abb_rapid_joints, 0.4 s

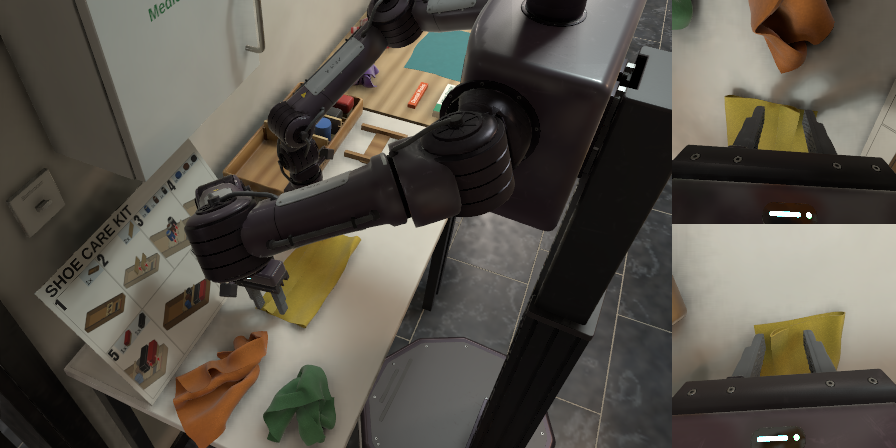R joints 72 3 -117 63 -65 7 59, 416 -22 788, -24 -2 -97, -97 -6 24, 45. L joints 69 36 -110 80 -65 -1 49, 404 213 787, -24 -1 -97, 97 7 -24, 45. Torso joints 821. Base. Camera -33 747 1781, 32 -59 -74, -88 -48 0
T_ROB_R: MoveAbsJ [72.0,3.0,-116.8,62.9,-64.8,7.3,59.0], vmax, fine, tool0;
T_ROB_R: g_MoveTo 45.0;
T_ROB_L: MoveAbsJ [69.2,36.2,-109.6,80.0,-65.0,-1.2,48.6], vmax, fine, tool0;
T_ROB_L: g_MoveTo 45.1;
Set_torso [821.4];
Set_base [0.0,0.0,0.0];

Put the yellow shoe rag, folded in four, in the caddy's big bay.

T_ROB_R: MoveAbsJ [72.2,7.0,-117.0,73.2,-59.5,-5.2,64.3], vmax, fine, tool0;
T_ROB_L: MoveAbsJ [68.2,40.8,-109.9,88.9,-58.3,-12.3,51.5], vmax, fine, tool0;
Set_base [0.0,-0.2,0.0];
